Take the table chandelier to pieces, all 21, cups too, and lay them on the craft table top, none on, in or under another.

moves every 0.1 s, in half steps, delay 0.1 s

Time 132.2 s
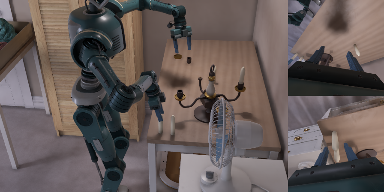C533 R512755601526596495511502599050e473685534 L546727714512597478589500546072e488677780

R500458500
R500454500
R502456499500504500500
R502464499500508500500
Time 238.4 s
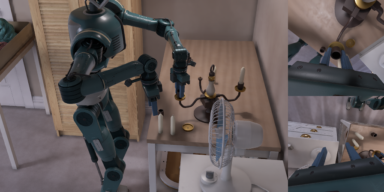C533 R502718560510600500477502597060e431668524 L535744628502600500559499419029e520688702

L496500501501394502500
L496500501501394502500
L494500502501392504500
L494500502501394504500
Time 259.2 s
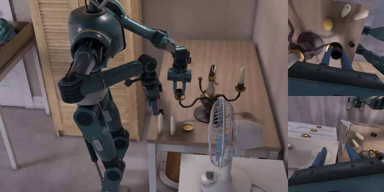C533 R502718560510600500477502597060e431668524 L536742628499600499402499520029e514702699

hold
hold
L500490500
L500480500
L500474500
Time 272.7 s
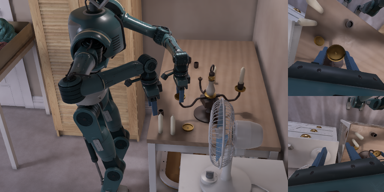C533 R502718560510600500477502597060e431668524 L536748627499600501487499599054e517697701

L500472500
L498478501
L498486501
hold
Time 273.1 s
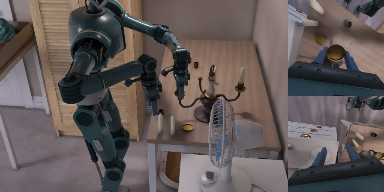C533 R502718560510600500477502597060e431668524 L536744627500600501487499599054e518696701

hold
hold
L500500506
L498502515
L496502522
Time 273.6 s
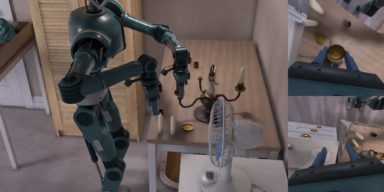C533 R502718560510600500477502597060e431668524 L535744629500600501487499599054e518696703

L493502527
L491500529
L491500536e504500538
L491502542
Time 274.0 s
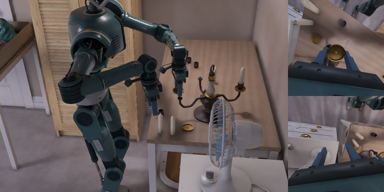C533 R502718560510600500477502597060e431668524 L534744634500600500487500599054e518697707

L490506548
L488508555
L489510559501502502500
L491512567
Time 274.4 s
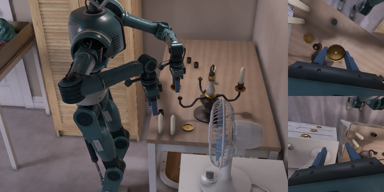C533 R502718560510600500477502597060e431668524 L532745647500600500488500599054e518699721

L494514570501502502500
L495520574500504500500
L498526577500506500500
L499528579500506500500e475500575
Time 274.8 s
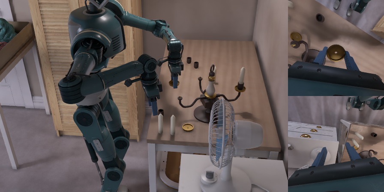C533 R502718560510600500477502597060e431668524 L530749660499600500490500599054e515700732

L499528579500504500500e473496574
L499528581502504501500
L497528582502506501500
L499528581500506500500
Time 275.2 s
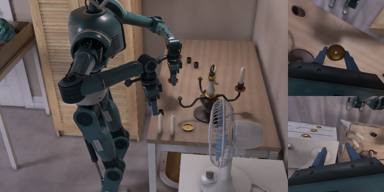C533 R502718560510600500477502597060e431668524 L530755679499600501494499600054e508700752

L498530583500504500500
L499528585500504500500
L498524583500504500500
L499522585500504500500
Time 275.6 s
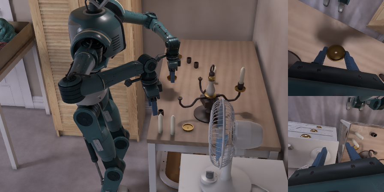C533 R502718560510600500477502597060e431668524 L530761695499600501497499600054e500699762

L500518583500504500500
L504512584e457472549
L507506585e458468545
L505500588
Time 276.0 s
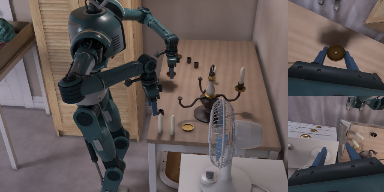C533 R502718560510600500477502597060e431668524 L530764715499600500499500600054e488693776

L503500586
L503500588
L504502582
L502502551502500499505
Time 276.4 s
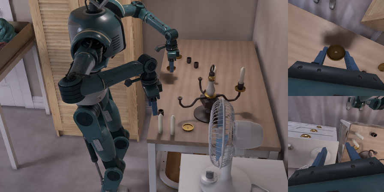C533 R502718560510600500477502597060e431668524 L531764734499600500499500600054e478688784

hold
hold
hold
hold
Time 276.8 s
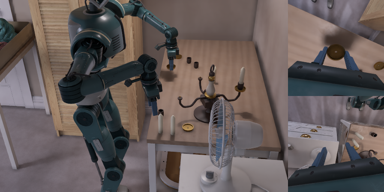C533 R502718560510600500477502597060e431668524 L531764736499600501499499600054e478687784

hold
L501500535498500501500
L501500570
L501500587
L503500586
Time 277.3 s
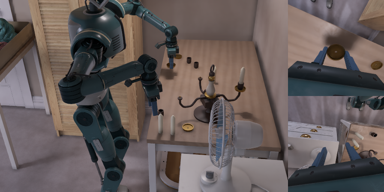C533 R502718560510600500477502597060e431668524 L531764745499600500499500600054e472684787

L504500584
L505498586
L505500586502500499500
L505502586
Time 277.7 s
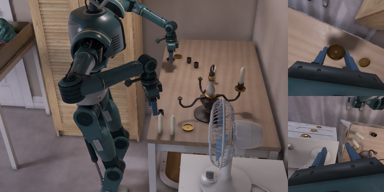C533 R502718560510600500477502597060e431668524 L532764761499600500499500600054e468681789

L502502584
L502500584
L503500588500502500500
L505500588500506500500
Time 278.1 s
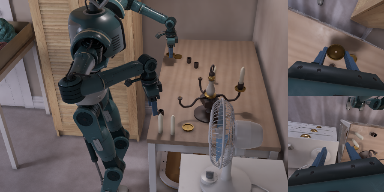C533 R502718560510600500477502597060e431668524 L533765782499600501500499600054e465679790

L506500581502508499500
L506498575502508499500
L504500569500508500500
L504500567500508500500
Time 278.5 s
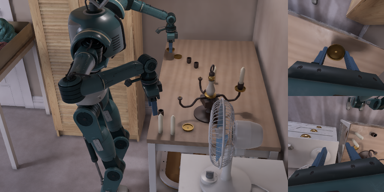C533 R502718560510600500477502597060e431668524 L534764799499600500505500600054e466680790

L505500565502506499500e519504495
L504500559502506499500
L504500551502506499500
L501506543500506500500
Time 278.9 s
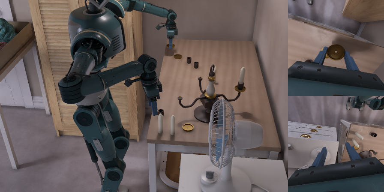C533 R502718560510600500477502597060e431668524 L535765812499600501510499599054e470682788

L503514532500504500500
L502520524
L502524516
L500526508500502500500
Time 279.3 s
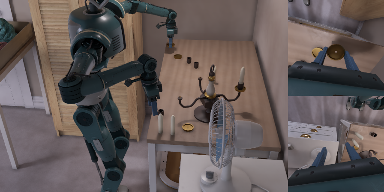C533 R502718560510600500477502597060e431668524 L535768818499600501513500599054e474685786

L499526504
L499524502
L501520502
L502516499
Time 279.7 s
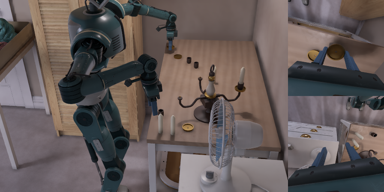C533 R502718560510600500477502597060e431668524 L535773819499600500513500599054e476688785

L502514499
L500510500
hold
hold
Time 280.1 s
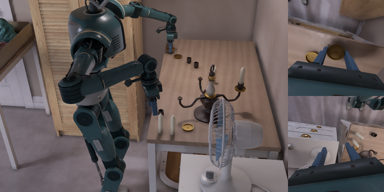C533 R502718560510600500477502597060e431668524 L535776819499600500513500599054e478690783

hold
L501504502
L501510502
L500514500
L499516498
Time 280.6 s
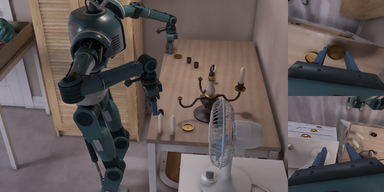C533 R502718560510600500477502597060e431668524 L535777820499600500513500599054e479691783

L500512500
L500508500
L500504500
hold
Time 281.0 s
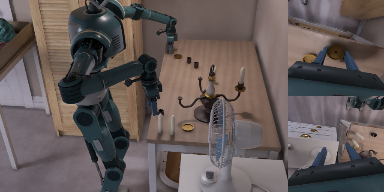C533 R502718560510600500477502597060e431668524 L535780819499600500513500599054e479693782

hold
L500500500500500500518
hold
hold
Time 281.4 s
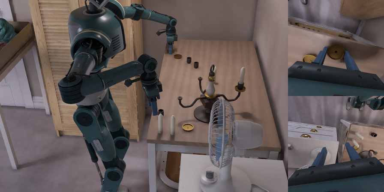C533 R502718560510600500477502597060e431668524 L535780819499600501513500599062e479693782

hold
hold
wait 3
L500488500
L500474500
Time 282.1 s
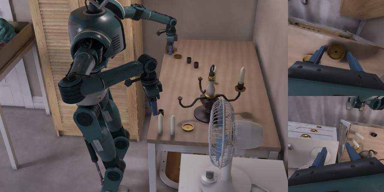C533 R502718560510600500477502597060e431668524 L535780819499600500513500599072e479692782

L501458502
L500448500
L499434498
L502426493500500500495
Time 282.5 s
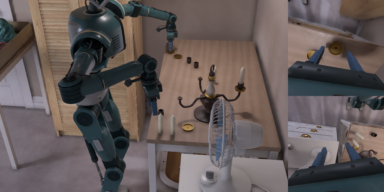C533 R502718560510600500477502597060e431668524 L535770819499600501513499599072e474686786

L502422479499500498500
L505428459499500496495
L511436441498500494500
L515444425498500492495
